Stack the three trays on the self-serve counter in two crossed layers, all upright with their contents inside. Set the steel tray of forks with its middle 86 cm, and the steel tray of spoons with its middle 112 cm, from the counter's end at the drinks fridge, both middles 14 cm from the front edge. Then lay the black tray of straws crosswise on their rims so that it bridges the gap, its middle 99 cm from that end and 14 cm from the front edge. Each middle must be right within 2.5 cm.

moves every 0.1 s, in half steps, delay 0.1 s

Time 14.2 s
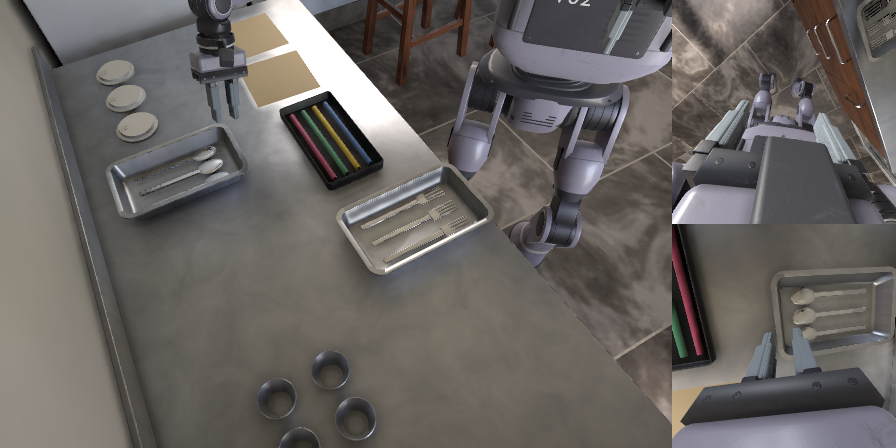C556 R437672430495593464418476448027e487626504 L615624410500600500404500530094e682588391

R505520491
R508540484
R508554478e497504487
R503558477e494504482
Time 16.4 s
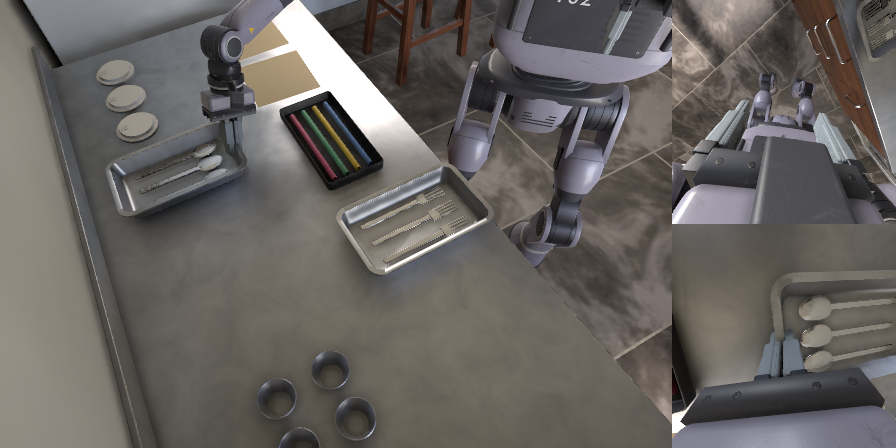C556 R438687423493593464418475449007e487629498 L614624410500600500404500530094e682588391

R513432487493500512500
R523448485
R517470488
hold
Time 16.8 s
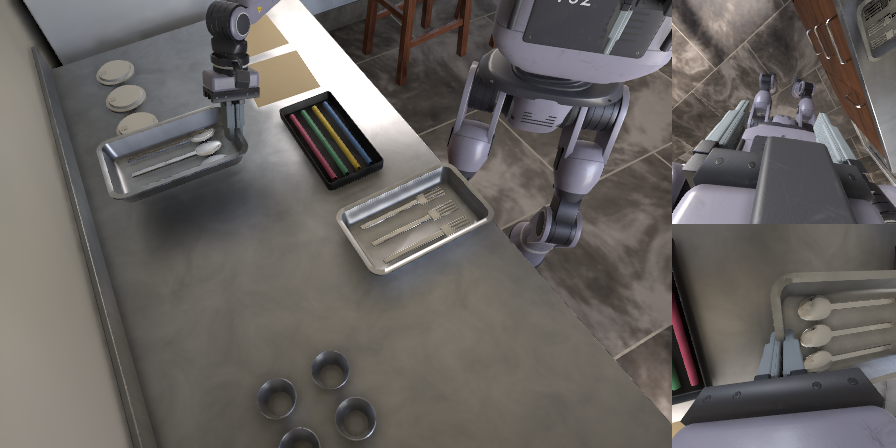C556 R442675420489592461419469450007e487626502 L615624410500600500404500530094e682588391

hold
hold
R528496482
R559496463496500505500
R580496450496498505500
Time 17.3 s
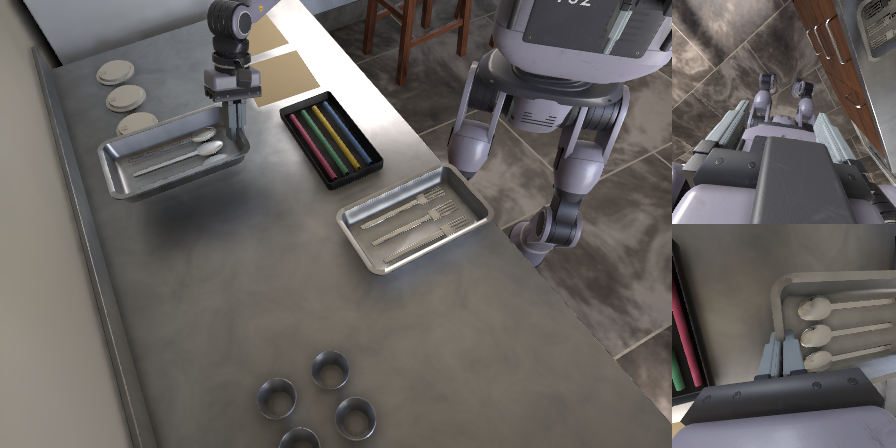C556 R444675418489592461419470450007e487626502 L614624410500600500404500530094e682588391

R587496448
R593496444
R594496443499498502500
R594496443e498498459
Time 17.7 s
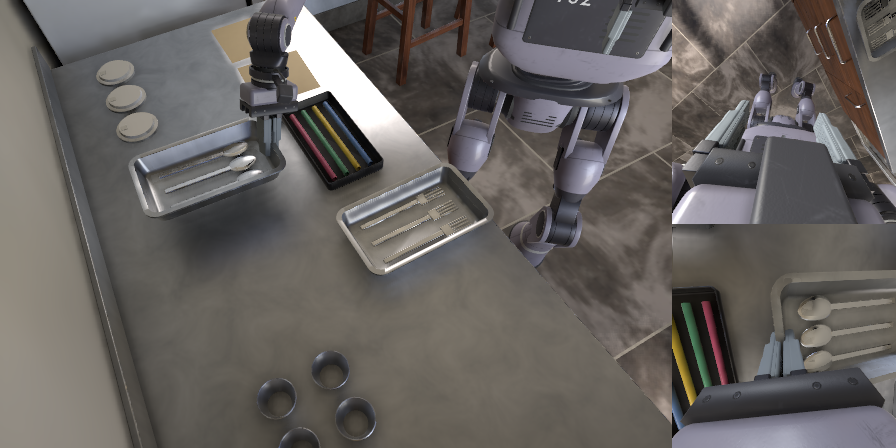C556 R463675407489591461419469450008e487627499 L614624410500600500404500530094e682588391

R594498443e499500455
R593496444497498503500e501502449
R593496444e503500443
R592494441
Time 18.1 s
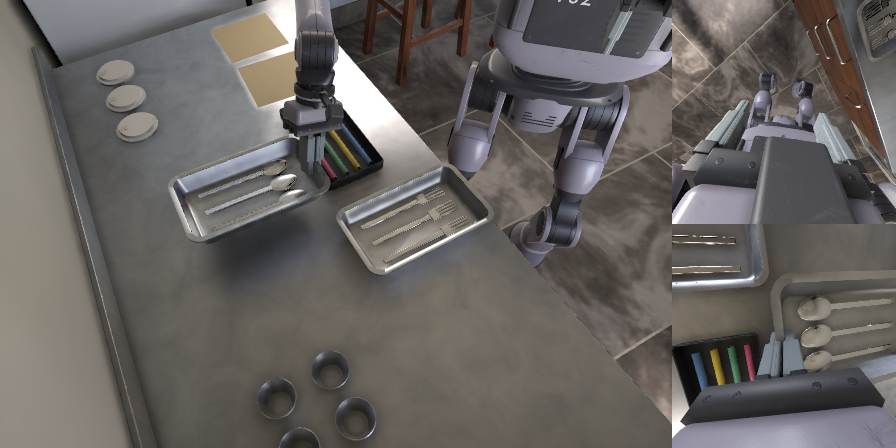C556 R483675395489592461419469450008e487627488 L615624410500600500404500530094e682588391

R593496444497498503500
R593498444
R593498444
R593496444
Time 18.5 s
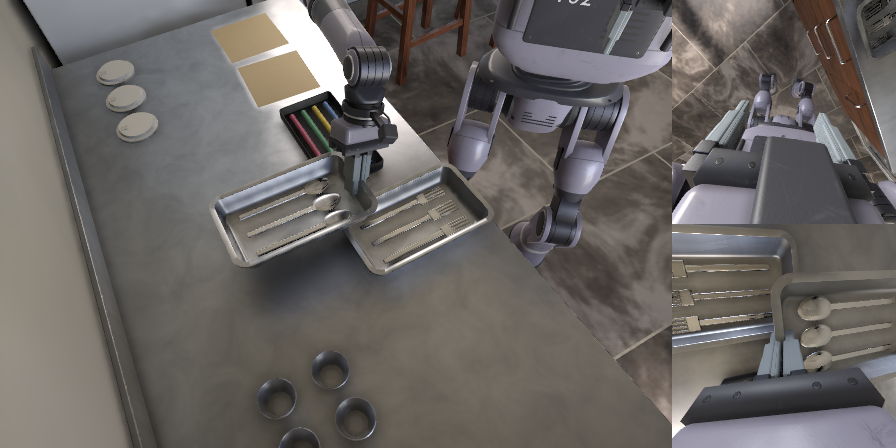C556 R504675382489591461420469449008e489628473 L615624410500600500404500530094e682588391

R591496443496498502500
R591496443
R593496444499498502500
R593496444e553492420
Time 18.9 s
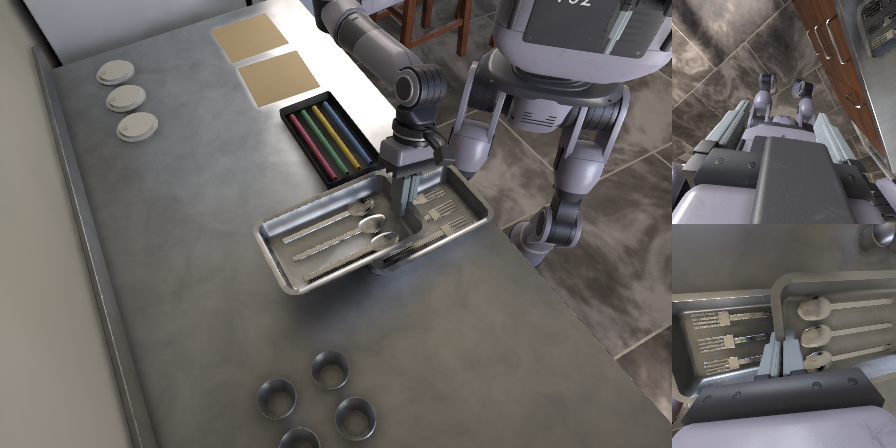C556 R524675370490591460420469449008e496629456 L615624410500600500404500530094e682588391

R593496444
R594496443
R593496444
R593496444
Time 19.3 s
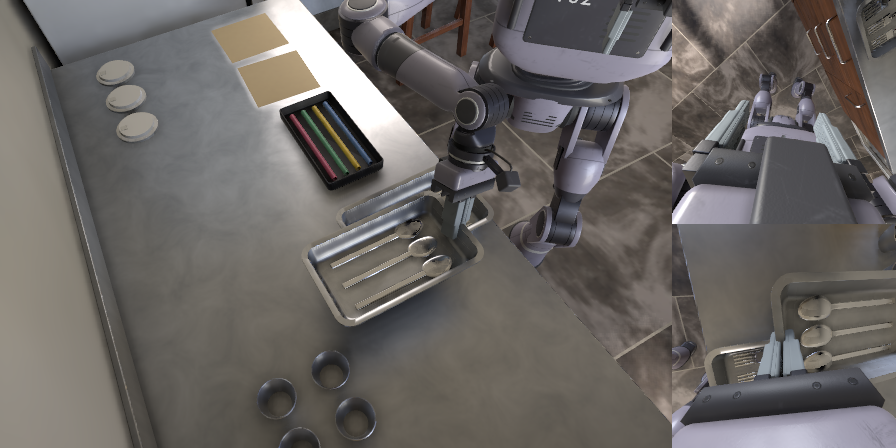C556 R544675358490592461420470448008e510628439 L615624410500600500404500530094e682588391

R593496444
R591496443497498503500
R591498443
R591504446
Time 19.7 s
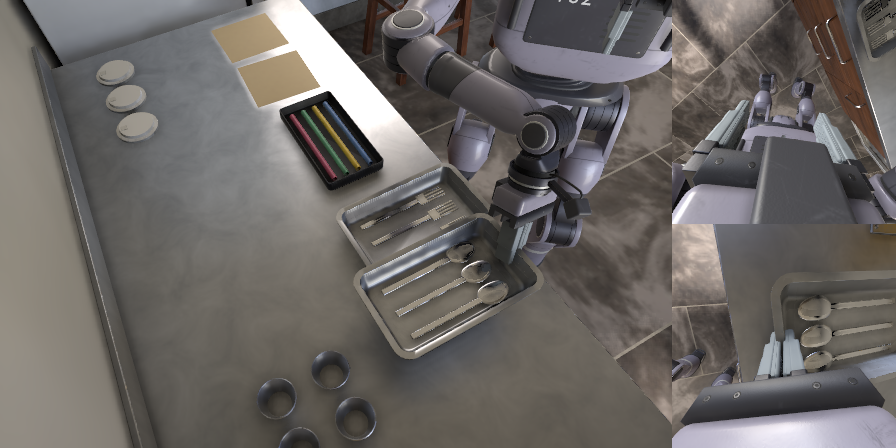C556 R564675346491592461420470448008e528628426 L615624410500600500404500530094e682588391

R586514449497500503500
R568532458499500502500
R550550468
R525556482497500500500
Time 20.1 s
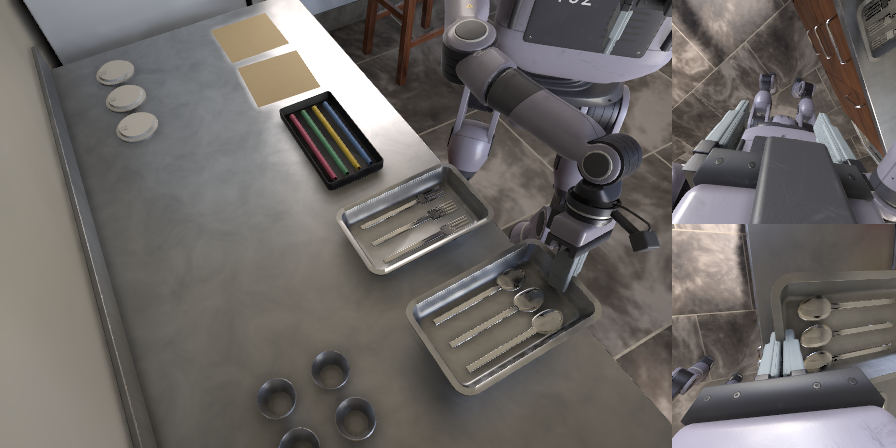C556 R583679335491592462420471447008e552629419 L615624410500600500404500530094e682588391

R508552494
R496540499499500502500
R498526499
R498512499
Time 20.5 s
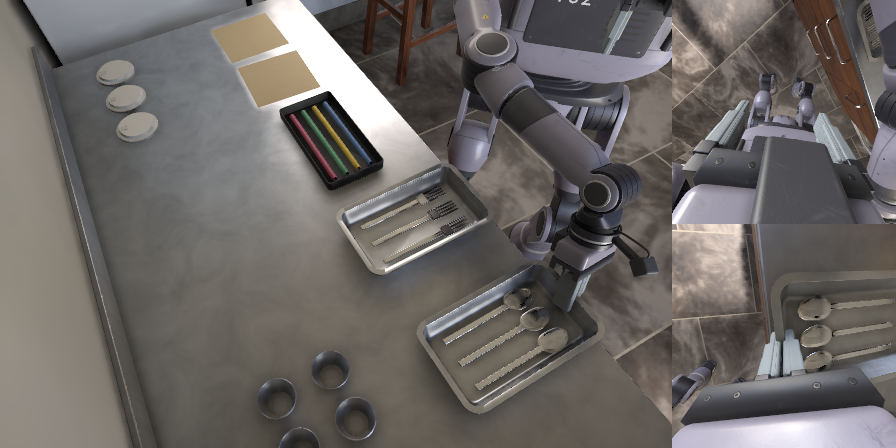C556 R586690333493592462420472447007e560634419 L615624410500600500404500530094e682588391

hold
hold
R500498500497498503500
hold
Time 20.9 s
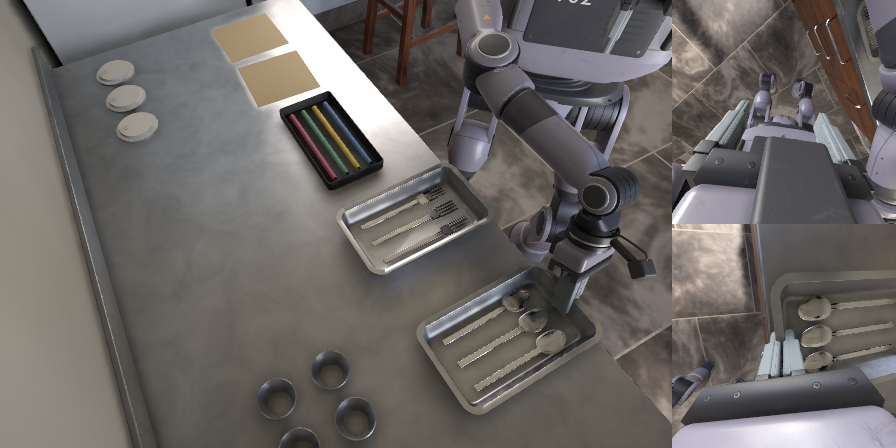C556 R586691333492592461420471447007e560634419 L615624410500600500404500530094e682588391

hold
hold
R498502499501502498525
hold
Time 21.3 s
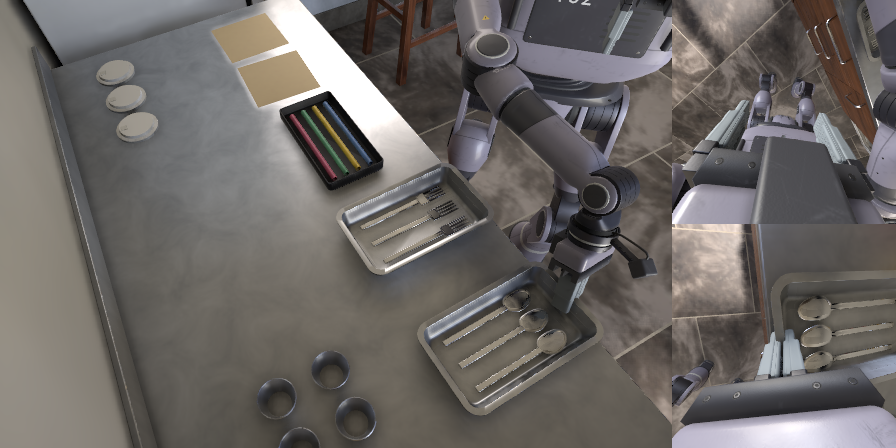C556 R586691333492592461421470447007e560634419 L615624410500600500404500530094e682588391

hold
R498500499499500502500
R500500500
hold
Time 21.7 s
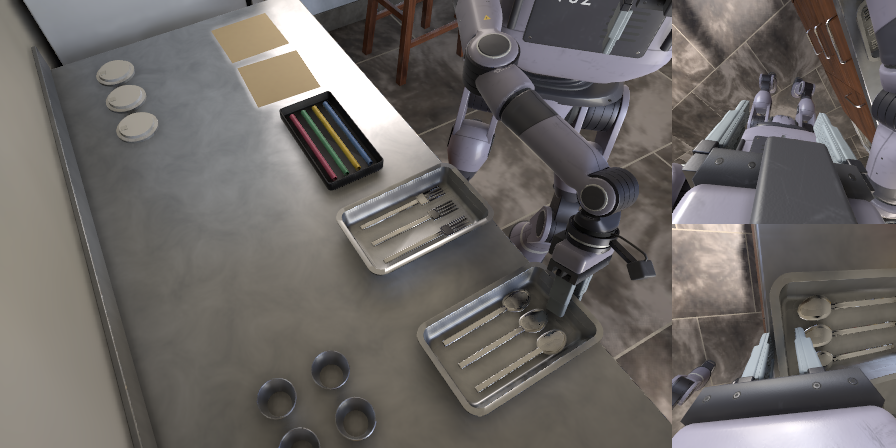C556 R586691332492592461420471447032e560634419 L615624410500600500404500530094e682588391

R502494504501502498500
R503476513504502498500
R502454525507502498500
R497432541507502498500
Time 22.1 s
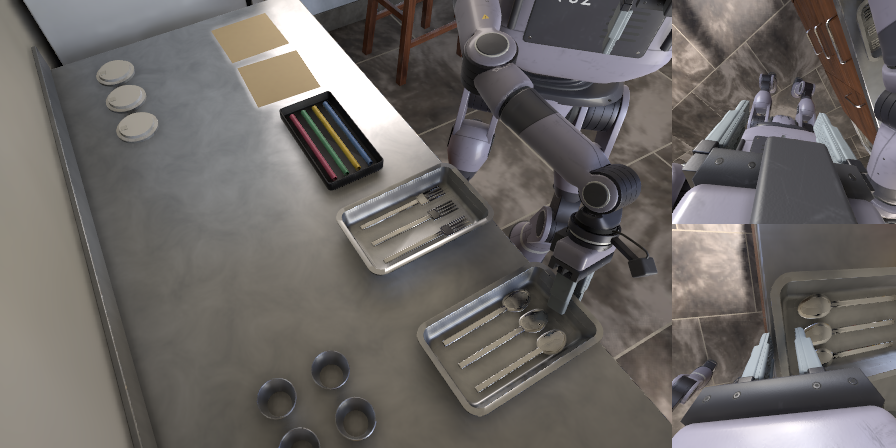C556 R587689334493592462419472448032e559633419 L615624410500600500404500530094e682588391

R485426555507502498500
R464440569510502498500
R447460580510504498486
R433478585510504498500
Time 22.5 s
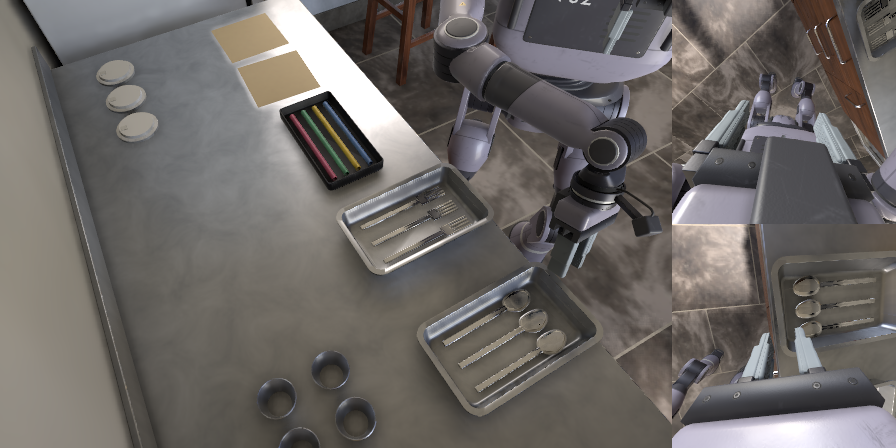C556 R583675345494594468418476448032e544627421 L615624410500600500404500530094e682588391

R429492586510502498500
R428498584510502498500
R426500584511504499500
R424500585511504499500
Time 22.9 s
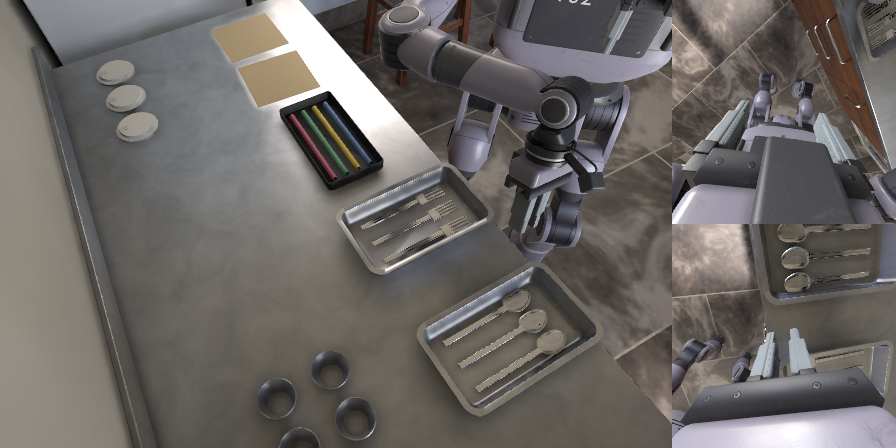C556 R569672363495596473417481448018e522627429 L615624410500600500404500530094e682588391

R427502585511502499500
R427500585510502498500
R426500584510504498500
R426500584510504498500
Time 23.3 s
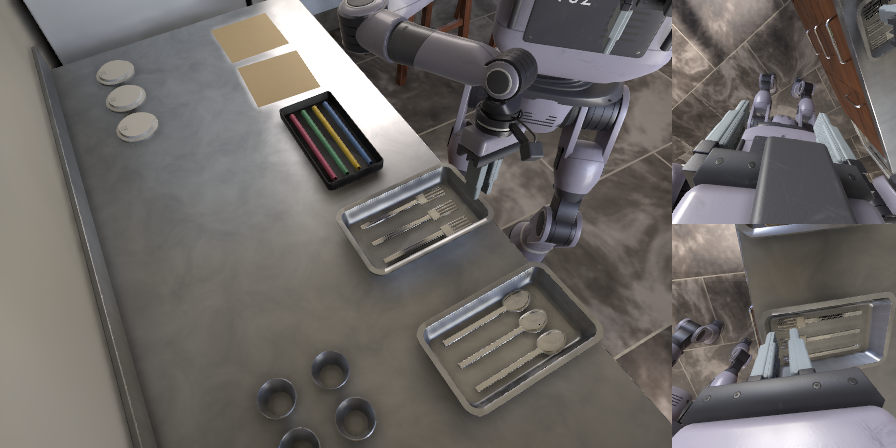C556 R553671381495598480415485449018e506627443 L615624410500600500404500530094e682588391

R427502585511502499500
R428500584511502499500
R427500582510502498500
R426500584510502498500
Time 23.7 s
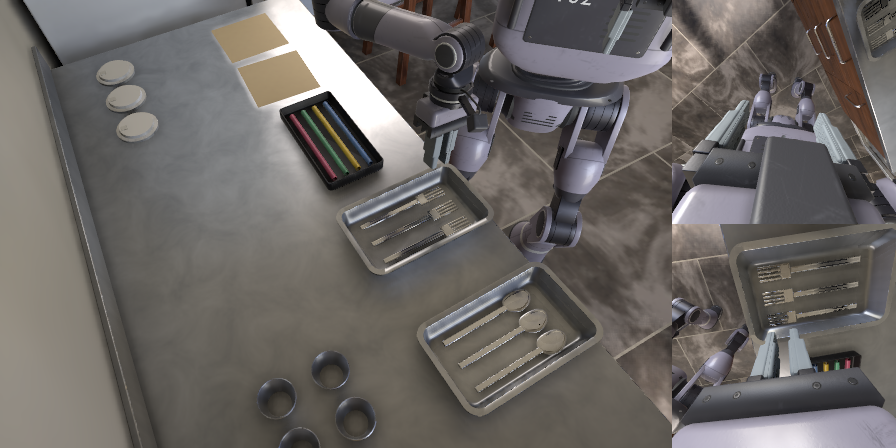C556 R537671399496599486414490450018e494628461 L615624410500600500404500530094e682588391

R427500585511504499500
R428500584511504499500
R432498579510502498500
R437498573510502498500
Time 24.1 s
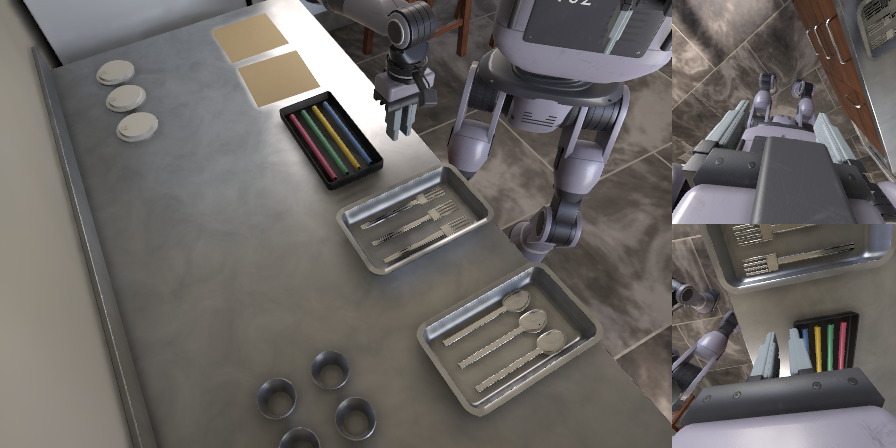C556 R521671417498600493413495451018e487627483 L615624410500600500404500530094e682588391

R445500564508502499500
R453500554506502499500
R464500540506502499500
R482500519
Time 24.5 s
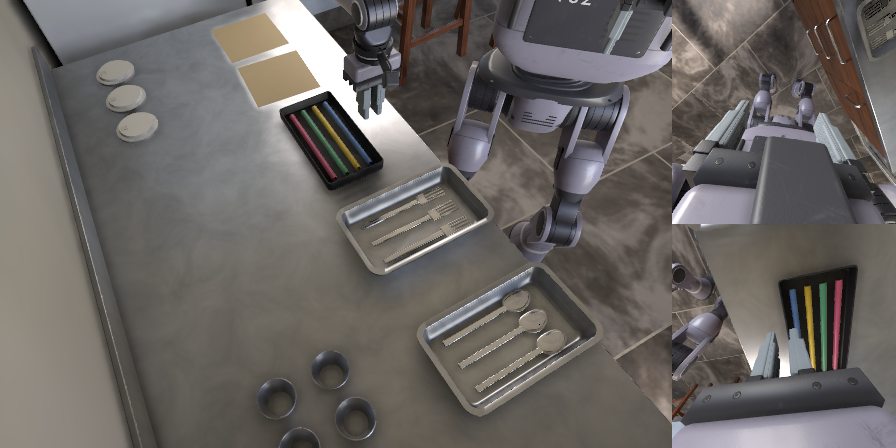C556 R509671431499600498412498453018e487625500 L615624410500600500404500530094e682588391

R496500505
R500500500500500500500
hold
hold
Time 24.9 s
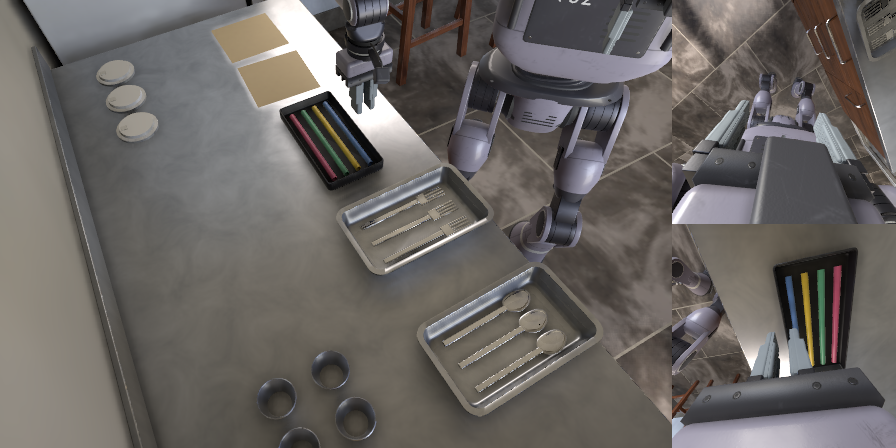C556 R507670434499600500412499453018e487625503 L615624410500600500404500530094e682588391

R494518508
R488538518
R483552527
R484558528
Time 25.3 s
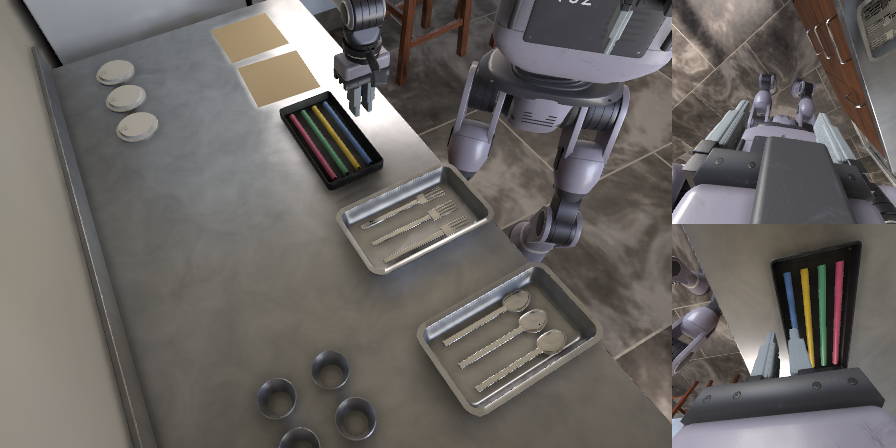C556 R505675436499600500412499453018e488625505 L615624410500600500404500530094e682588391

R488556521
R493550512
R496540505
R499530502
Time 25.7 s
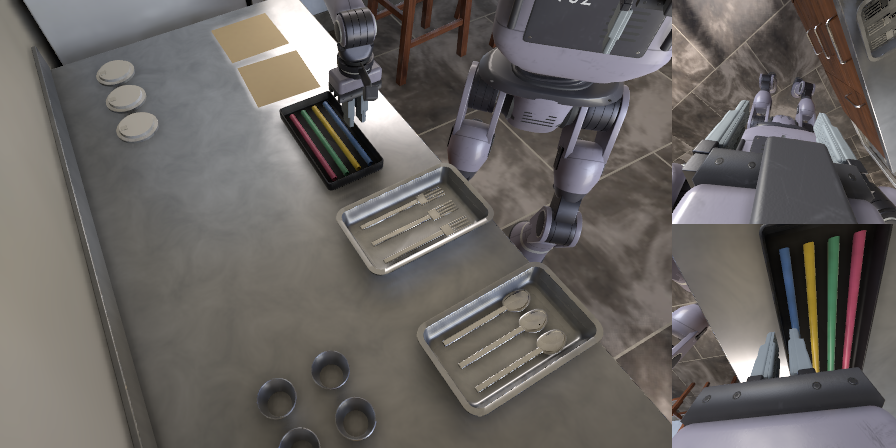C556 R503686440499600500412499453018e489625511 L615624410500600500404500530094e682588391

R500516500
hold
hold
R500498500500500500482
hold
